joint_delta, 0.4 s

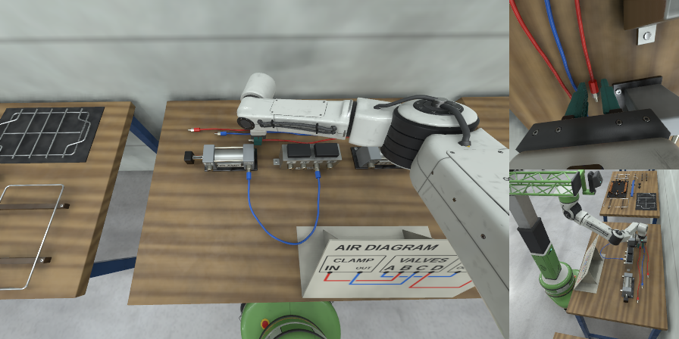R joints 19 66 -106 83 67 -73 -20, 852 183 882, 0 0 -100, -100 -1 0, 27. Torso joints 581. Base. Head 0 69. Camera 498 195 1476, 36 0 -93, 0 -100 0

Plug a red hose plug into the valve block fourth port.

R497496499494498503499499 B500500500
